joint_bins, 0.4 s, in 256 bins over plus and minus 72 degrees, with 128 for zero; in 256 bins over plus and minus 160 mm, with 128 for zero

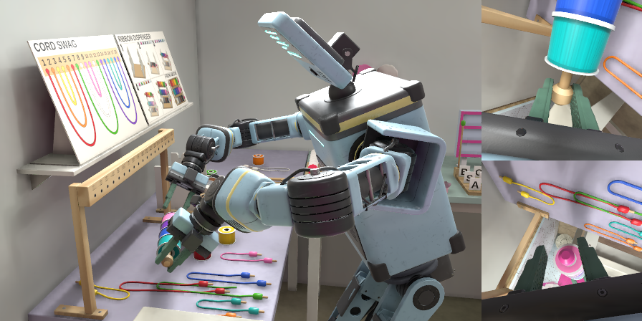R joints 91 38 -75 108 -110 49 148, 536 -33 184, 37 64 -67, -87 0 -49, 42. L joints 121 55 -113 123 -136 61 -5, 540 239 165, 67 -4 -74, -74 -3 -67, 24. Torso joints 457. Base. Camera 432 1195 685, -7 -96 -29, -100 7 -2

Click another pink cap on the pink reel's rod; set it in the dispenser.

127 130 129 129 129 128 127 97 128 128 128 128 128 128 128 0 128 128 128 128
